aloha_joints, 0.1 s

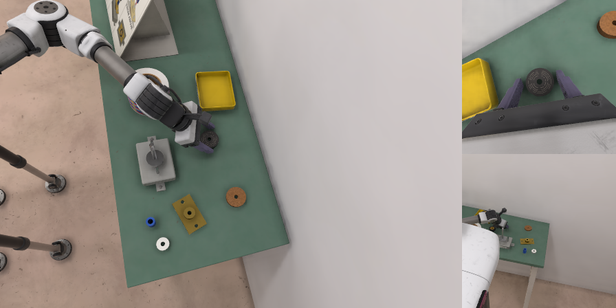R joints -54 78 88 114 127 68 -46, 823 -67 18, 60 -18 -78, -29 -96 0, 68. Torso joints 553. Camera 683 -390 805, 22 31 -92, 96 -25 15
[-0.943, 1.360, 1.543, 1.988, 2.223, 1.184, -0.810, 0.62, 0.553]

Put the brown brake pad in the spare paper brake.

[-0.949, 1.385, 1.512, 1.987, 2.153, 1.160, -0.727, 0.62, 0.553]
